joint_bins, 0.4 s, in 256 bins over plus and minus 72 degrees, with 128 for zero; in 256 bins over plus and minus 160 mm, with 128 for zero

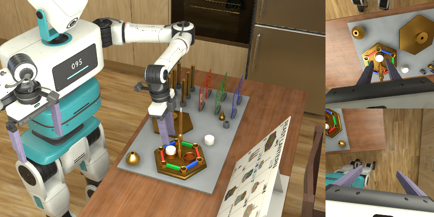R joints 118 72 -76 129 125 -114 66, 274 -291 1167, 0 0 -100, 0 -100 0, 128. L joints 91 33 -89 111 -98 91 -89, 445 114 990, 16 4 -99, -24 97 0, 44. Torso joints 408. Base. Camera 1096 -835 1997, -46 65 -61, 82 57 -1

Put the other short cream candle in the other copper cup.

128 128 128 128 128 128 128 255 133 131 133 130 135 134 134 89 128 128 128 128
